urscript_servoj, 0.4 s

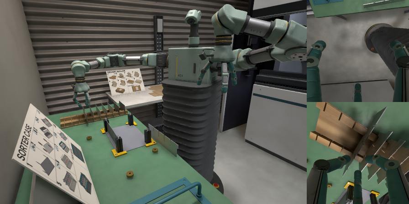R joints 93 66 -99 72 -118 101 -2, 496 -541 120, 0 1 -100, -91 41 0, 37, tips 0 -27 146, 23 14 147, -23 13 147. L joints 112 58 -80 123 -115 136 -70, 361 270 321, 0 0 -100, 0 -100 0, 142, tips 0 82 147, 71 -41 147, -71 -41 147. Torso joints 405. Base. Camera 1041 464 472, -75 -58 -32, -61 79 -3
servoj([1.6225, 1.1604, -1.7270, 1.2623, -2.0572, 1.7701, -0.0319]) # right
rq_move(188) # right
set_thumb([0.000, -0.027, 0.146]) # right
set_index([0.023, 0.014, 0.147]) # right
set_middle([-0.023, 0.013, 0.147]) # right
servoj([1.9492, 1.0050, -1.3935, 2.1476, -2.0010, 2.3659, -1.2264]) # left
rq_move(0) # left
set_thumb([0.000, 0.082, 0.147]) # left
set_index([0.071, -0.041, 0.147]) # left
set_middle([-0.071, -0.041, 0.147]) # left
set_torso([0.405])
set_base([0.000, 0.000, 0.0000])

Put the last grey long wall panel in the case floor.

servoj([1.5936, 1.1643, -1.7258, 1.2076, -2.0443, 1.7368, -0.0758]) # right
set_index([0.023, 0.013, 0.147]) # right
set_base([0.000, 0.000, -0.0002])
